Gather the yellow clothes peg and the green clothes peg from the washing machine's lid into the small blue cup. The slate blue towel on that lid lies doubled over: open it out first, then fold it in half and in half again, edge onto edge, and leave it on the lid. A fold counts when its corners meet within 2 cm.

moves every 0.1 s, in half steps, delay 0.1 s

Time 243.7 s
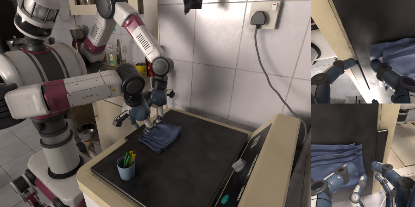C528 R485601401506594535420483558025t500478645i523600631m500520647r477601631e408550353 L494609424478596485557500418024t500521645i523398629m500480646r477398629e460500466

hold
Lt500505501
R501500499
Lt500506501
hold
R500502500
R497508497496502499500e497506494
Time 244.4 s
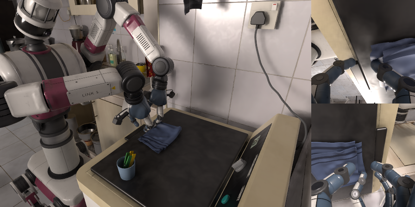C528 R485600401506594535420483558025t500478645i523600631m500520647r477601631e408550353 L494609424477596485557501418024t500522644i523398629m500480646r477398629e460500466

R493514493493502499500 Lt500505502
R491520492
R490522493499500499500
R491524495
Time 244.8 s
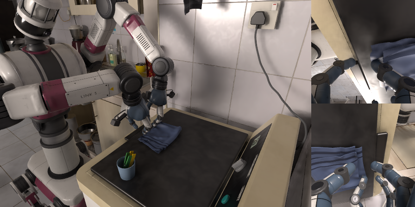C528 R484602400507595532421486559025t500478645i523600631m500520647r477601631e407551351 L494609424477596485557501418024t500522645i523398629m500480646r477398629e460500466

R491520497 Lt500506502
R490514502
R489510506
R489508506
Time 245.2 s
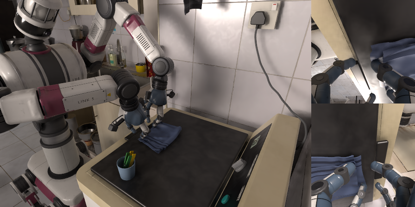C528 R482606400507595532420486559025t500478645i523600631m500520647r477601631e405552349 L494609424477596485557501418024t500522645i523398629m500480646r477398629e460500466

R490508504
R494508503
R497510503
hold
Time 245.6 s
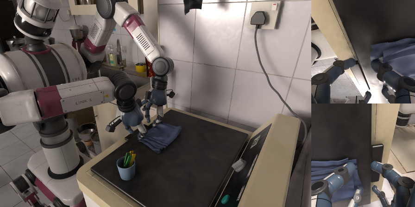C528 R479608401507595531420486559025t500478645i523600631m500520647r477601631e404552347 L494609424477596485557501418024t500522645i523398629m500480646r477398629e460500466

Lt500506503
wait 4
Rt500500499
hold
Lt500507501
L500510500
hold
hold
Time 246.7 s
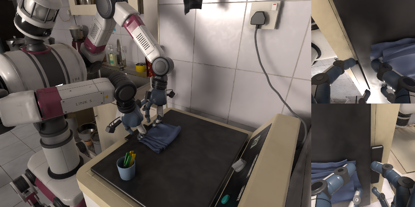C528 R479608402507595532420486559025t500478645i523600631m500520647r477601631e404552347 L494609424477596485557501418025t500522645i523398629m500480646r477398629e460500467

Rt500500501
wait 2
L501506499
L501500499
Rt500499500 L501494499
Rt500499500 L500486500t500504501
R500498500 L500476500t500498500e495490511
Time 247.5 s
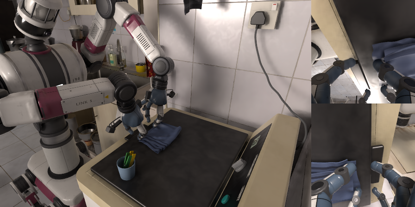C528 R480608401507595532420486559024t500478645i523600631m500520647r477601631e404552347 L495609424477596486557501418029t500527646i523398629m500480646r477398629e459500466

R500494500 L500468500t500495499
R500488500 L500466500
R500482500 L500466500
R500476500 L500466500t500498499
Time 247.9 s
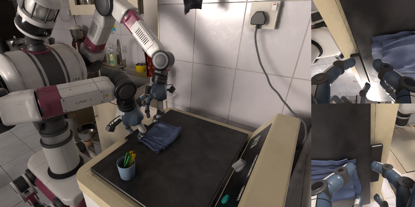C528 R479607401507595532420486559025t500478645i523600631m500520647r477601631e404552347 L494603424477596486557501418027t500524646i523398629m500480646r477398629e457497469

R501472501 L500472500
R500470500e500488503 L500480500
R500470500e500492503 L500486500
R501474499 L500492500
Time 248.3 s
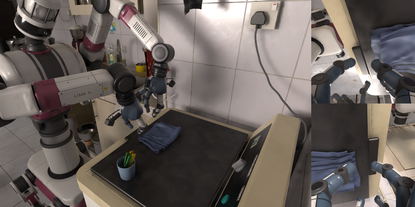C528 R479600401507595532421486559025t500478645i523600631m500520647r477601631e404548348 L494596424477596486557501418025t500522645i523398629m500480646r477398629e454494470

R500484500
R500492500
hold
hold
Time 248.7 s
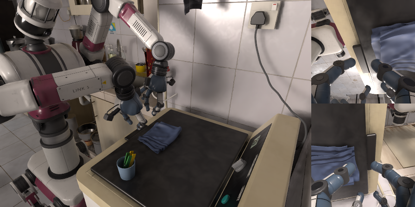C528 R479597401507595531420486559025t500478645i523600631m500520647r477601631e404547348 L494595424477596486557501418024t500522645i523398629m500480646r477398629e454494470

hold
R491498497499506499500 L507504501503500500500
R483494492497512500500 L513508504507502501500
R474490486497516500500 L519512507509502503500
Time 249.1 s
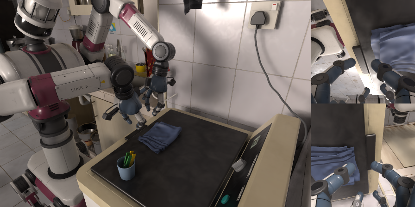C528 R478596401508595531422487561025t500478645i523600631m500520647r477601631e403547348 L495596424477596487557503418024t500522645i523398629m500480646r477398629e454495470

R469490481497518500500 L521514507510502501500
R461490480496522499500 L521518507510502501500
R459492477496524499500e457486467 L520520505508502500500
R456492477496524499500 L517522505506502500500
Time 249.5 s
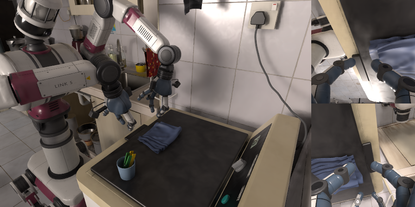C528 R471594397514596526432490573025t500478645i523600631m500520647r477601631e396542342 L500599426475597494555509417025t500522645i523398629m500480646r477398629e457499466

R457496475497524500500 L514522505504502501500
R461496477499522499500 L510520504
R466498481499518499500 L507518501
R474500486497514500500 L503514500
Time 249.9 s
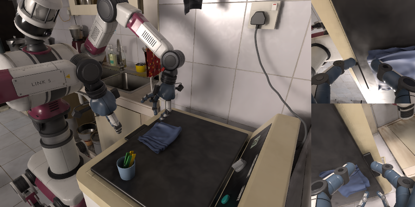C528 R463593392519596522445492583025t500478645i523600631m500520647r477601631e386539336 L502603427475597497554512417025t500522645i523398629m500480646r477398629e461502463

R481502490499510501500 L503510500
R491500495 L501510501
L500512500
L500514500
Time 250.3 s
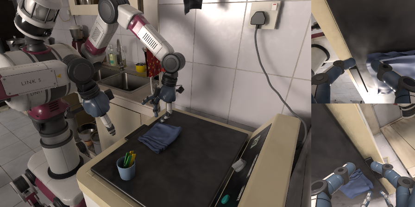C528 R460593390520596520450493586025t500478645i523600631m500520647r477601631e382538334 L503605427475597497554512417024t500522645i523398629m500480646r477398629e462503463

R500500500 L500512500
L500508500
L500506500
L500504500
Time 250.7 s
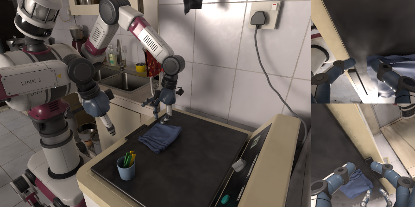C528 R460593390520596520450493586025t500478645i523600631m500520647r477601631e382538334 L503608427475597497554512417024t500522645i523398629m500480646r477398629e463505462

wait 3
L500502500
hold
hold
L500500500
hold
hold
Rt500492500m500509500 L500496500
Rt500483500m500517500 L500490500
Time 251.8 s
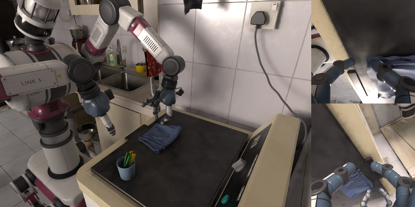C528 R460593390520596520450493586025t500477645i523600631m500520647r477601631e382538334 L503608427475597497554512417024t500522645i523398629m500480646r477398629e463505462

Rt500476500m500524500 L500482500
L500476500
L500468500
L500462500
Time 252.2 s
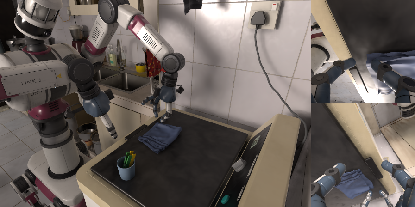C528 R460593390520596520450493586065t500458645i523600631m500541647r477601631e382538334 L503605427475597497554511417024t500522645i523398629m500480646r477398629e461503463

L500458500
Rt500499500 L500458500
L500464500
L500470500
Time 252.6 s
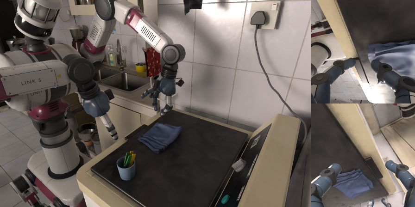C528 R460593390520596520450493586074t500453645i523600631m500545647r477601631e382538334 L503596427475597497554511417024t500522645i523398629m500480646r477398629e458500464

L500480500
L500488500
L500494500
hold
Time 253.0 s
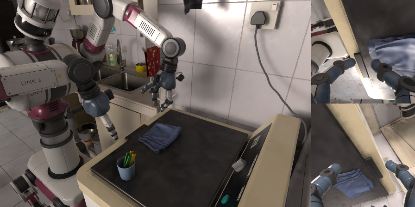C528 R460593390520596520450493586075t500453645i523600631m500545647r477601631e382538334 L503591427475597497554511417024t500522645i523398629m500480646r477398629e457498465

hold
hold
R492496500500504500500t500491500m500509500 L490500504503502500500t500509500m500491500e497496503
R482490499500506500500t500483500m500517500 L479498507506506503500t500517500m500483500
R470484496499510501500t500476500m500524500e479494491 L468494511507508504500t500524500m500476500
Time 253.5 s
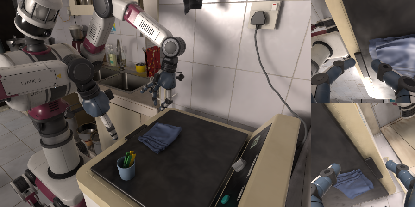C528 R459593390520596520451493587078t500452645i523600631m500547647r477601631e382537334 L502591427475597498554512417027t500523645i523398629m500478646r477398629e456498466

R465484496499512501500t500477499m500521499 L461494512509510505500t500528500m500473500
R460482498499512501500m500513499 L456494514511512505500t500528500m500472500
R456478497499512501500 L452494515513514507500t500530500m500472500
R455476498500514503500t500498500 L451492517513514507500t500522500m500478499
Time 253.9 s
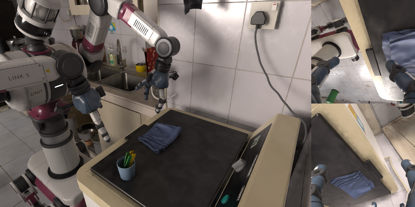C528 R452589390521596517458493590126t500427645i523600631m500573646r477601631e376535332 L494590430472596506547519414085t500551646i523398629m500448647r477398629e452496465

R456476497500514503500 L451492517513514507500t500513500m500487499
R457478495500514503500 L452494515513514507500t500507499
R459478497500514503500 L454494514511514505500t500504499
R463482498500512503500 L459494514510512504500t500503499
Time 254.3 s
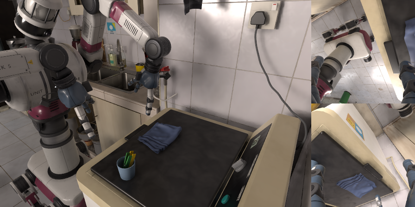C528 R443585389522596515468493594126t500425645i523600631m500574646r477601630e368531331 L484588434469593518537529412126t500572646i523398629m500426646r477398629e446494463

R470484499499510501500 L466496512509510503500e482494499
R479488499499506501500 L476498508507506504500
R484492499500504503500 L483498506506504503500
hold
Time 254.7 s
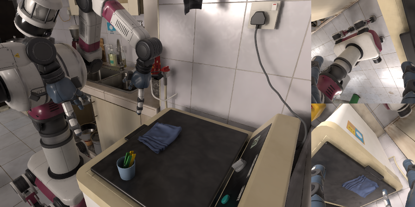C528 R436581389522597512475493597126t500425645i523600631m500574646r477601630e363529330 L477588437468591526530535411126t500575645i523398629m500426646r477398629e441492462

R497498500500502500500
R500500500 L500500500
hold
hold
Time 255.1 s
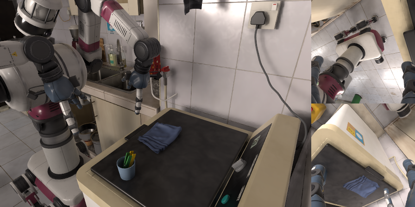C528 R435580389522597512476493597126t500425645i523600631m500574646r477601630e362528330 L475587437468591527529537412126t500576645i523398629m500426646r477398629e440492462

hold
hold
hold
hold
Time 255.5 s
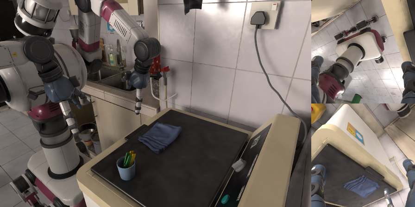C528 R435581389522597512476493597126t500425645i523600631m500574646r477601630e362528330 L475587437468591527529537412126t500576645i523398629m500426646r477398629e440492462

hold
hold
hold
hold
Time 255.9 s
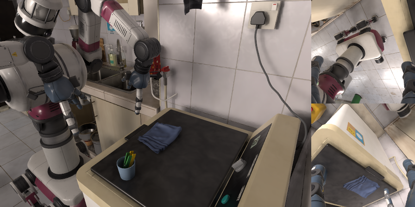C528 R435581389522597512476493597126t500425645i523600631m500574646r477601630e362528330 L475587437468591527529537412126t500576645i523398629m500426646r477398629e440492462

done
